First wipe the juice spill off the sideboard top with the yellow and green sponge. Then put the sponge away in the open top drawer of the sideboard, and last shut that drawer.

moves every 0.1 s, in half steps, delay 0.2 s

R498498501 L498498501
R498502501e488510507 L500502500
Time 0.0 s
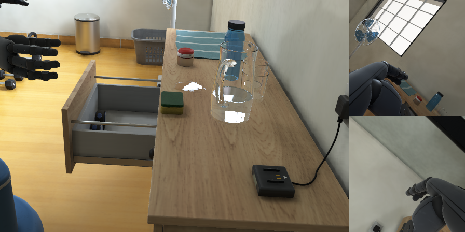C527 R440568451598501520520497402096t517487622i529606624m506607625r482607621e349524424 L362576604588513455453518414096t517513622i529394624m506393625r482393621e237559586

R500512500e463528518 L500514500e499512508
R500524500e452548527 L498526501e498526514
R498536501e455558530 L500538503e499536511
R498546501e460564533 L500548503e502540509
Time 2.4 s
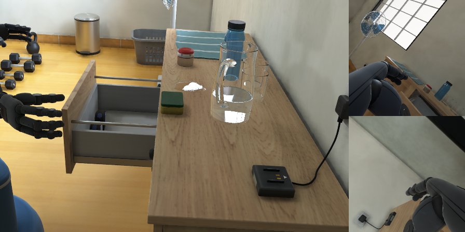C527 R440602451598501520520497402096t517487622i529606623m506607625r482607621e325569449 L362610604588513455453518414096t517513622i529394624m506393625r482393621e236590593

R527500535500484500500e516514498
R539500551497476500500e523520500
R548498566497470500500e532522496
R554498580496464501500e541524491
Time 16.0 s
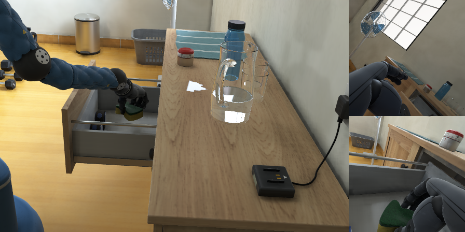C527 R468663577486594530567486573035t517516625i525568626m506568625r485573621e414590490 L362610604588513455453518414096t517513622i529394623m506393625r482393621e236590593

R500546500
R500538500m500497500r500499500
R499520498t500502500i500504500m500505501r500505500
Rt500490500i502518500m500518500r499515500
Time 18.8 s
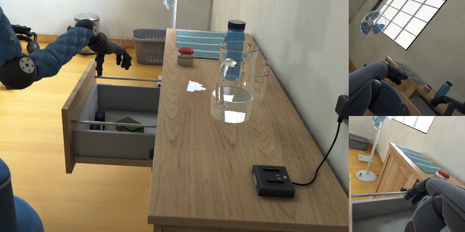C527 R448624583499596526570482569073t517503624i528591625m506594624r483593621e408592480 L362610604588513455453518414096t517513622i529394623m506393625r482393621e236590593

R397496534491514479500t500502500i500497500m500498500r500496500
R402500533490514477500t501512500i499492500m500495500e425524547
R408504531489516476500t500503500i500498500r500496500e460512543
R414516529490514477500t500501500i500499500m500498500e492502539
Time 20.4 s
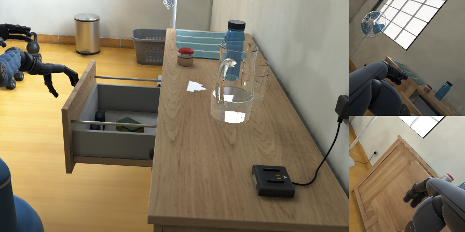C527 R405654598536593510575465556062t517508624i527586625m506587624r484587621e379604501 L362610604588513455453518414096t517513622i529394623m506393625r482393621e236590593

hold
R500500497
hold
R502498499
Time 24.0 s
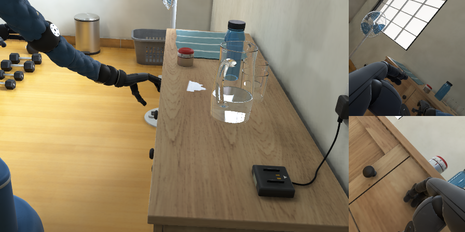C527 R487658599558581503573446542065t517506624i527587625m506588624r484585621e409585533 L362610604588513455453518414096t517513622i529394623m506393625r482393621e236590593

R432486497t500497500i500503500m500503500r499516497
R423488498t500493500i501506500m500506500r500499501
R430490498r501487503e477520467
R444494500t500491499i501509500m500509500r501492503
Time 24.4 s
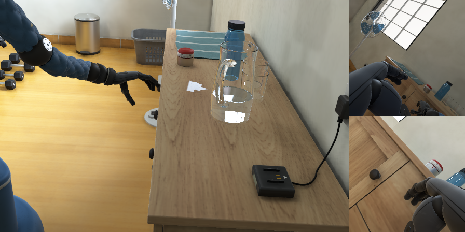C527 R476656598557582503574447542076t517501624i528593625m506593624r481612618e406592522 L362610604588513455453518414096t517513622i529394623m506393625r482393621e236590593

R460496500t500490498i501508500m500511500r500502501
R477496500i501507498m500509500r500504501
Rr500503500
hold
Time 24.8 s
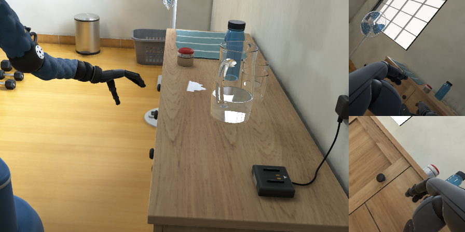C527 R465655598557582503574447542096t517490623i529603624m506604625r482606621e401596516 L362610604588513455453518414096t517513622i529394623m506393625r482393621e236590593

hold
hold
hold
R498494501
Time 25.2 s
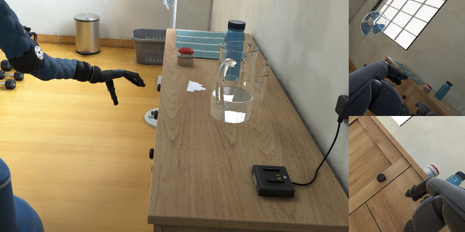C527 R465655598557582503574447542096t517487622i529602625m506607625r482607621e401596516 L362610604588513455453518414096t517513622i529394623m506393625r482393621e236590593

hold
hold
hold
hold
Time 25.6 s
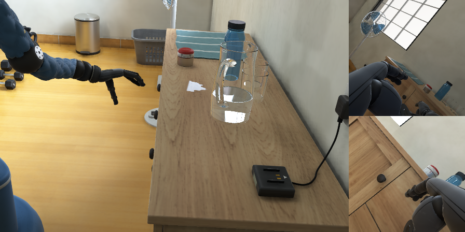C527 R465655598557582503574447542096t517487622i529602625m506607625r482607621e401596516 L362610604588513455453518414096t517513622i529394623m506393625r482393621e236590593

hold
hold
hold
hold
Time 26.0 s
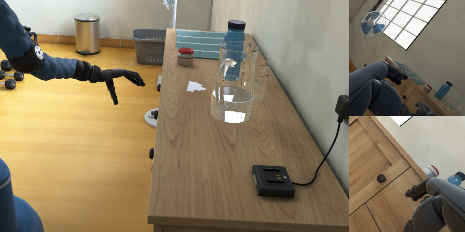C527 R465655598557582503574447542096t517487622i529602625m506607625r482607621e401596516 L362610604588513455453518414096t517513622i529394624m506393625r482393621e236590593

hold
hold
hold
hold
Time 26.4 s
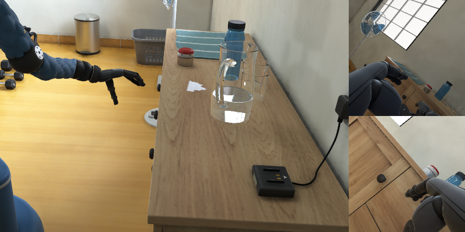C527 R465655598557582503574447542096t517487622i529602625m506607625r482607621e401596516 L362610604588513455453518414096t517513622i529394624m506393625r482393621e236590593

hold
hold
hold
hold
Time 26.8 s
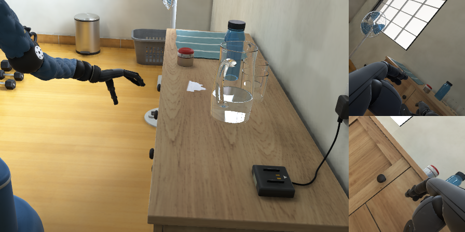C527 R465655598557582503574447542096t517487622i529602625m506607625r482607621e401596516 L362610604588513455453518414096t517513622i529394624m506393625r482393621e236590593

done
